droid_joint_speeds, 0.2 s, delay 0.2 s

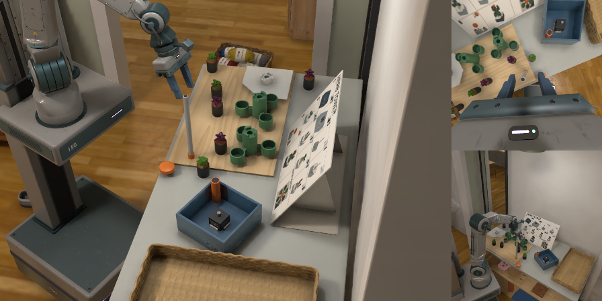R joints 27 2 50 120 -11 41 24, 469 149 295, 33 3 -94, 11 -99 0, 48. Torso joints 506. Camera 1448 -886 1399, -45 56 -69, 80 60 -3

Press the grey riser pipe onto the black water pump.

[-0.01, -0.05, 0.00, 0.07, 0.04, -0.04, 0.00, 0.56, 0.000]
